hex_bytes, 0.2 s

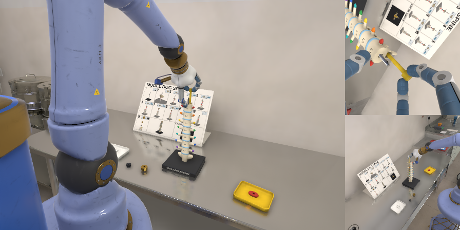R 74 195 799, 31 68 67, 28 -73 62, 46, tips 0 -61 146, 13 9 147, -14 9 147. Base. Camera 525, 1 35 94, 100 -4 0

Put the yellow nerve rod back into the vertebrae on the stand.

80578A868800800800C88800800800800800800800800800800800800
